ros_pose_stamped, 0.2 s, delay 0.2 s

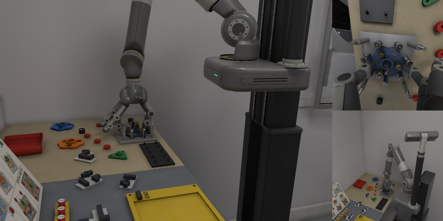R 421 -155 41, -1 0 -100, 99 16 -1, 74, tips 0 -47 176, 30 121 160, 0 50 178, -30 123 158. Base. Camera 500 1081 467, -16 -95 -28, -99 16 2
pose: {position: {x: 0.4210, y: -0.1552, z: 0.0414}, orientation: {x: -0.648, y: -0.761, z: 0.003, w: 0.002}}
gripper: {position: 0.0741}
thumb: {thumb_x: 0.0000, thumb_y: -0.0473, thumb_z: 0.1762}
index: {index_x: 0.0303, index_y: 0.1210, index_z: 0.1604}
middle: {middle_x: 0.0000, middle_y: 0.0501, middle_z: 0.1782}
ring: {ring_x: -0.0303, ring_y: 0.1234, ring_z: 0.1582}
base: {forward: 0.0000, left: 0.0000, turn_left: 0.000}

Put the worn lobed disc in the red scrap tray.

pose: {position: {x: 0.4215, y: -0.1549, z: 0.0402}, orientation: {x: -0.648, y: -0.761, z: 0.001, w: 0.001}}
gripper: {position: 0.0569}
thumb: {thumb_x: 0.0000, thumb_y: -0.0398, thumb_z: 0.1750}
index: {index_x: 0.0303, index_y: 0.1128, index_z: 0.1674}
middle: {middle_x: 0.0000, middle_y: 0.0364, middle_z: 0.1767}
ring: {ring_x: -0.0303, ring_y: 0.1105, ring_z: 0.1683}
base: {forward: 0.0002, left: -0.0001, turn_left: 0.000}
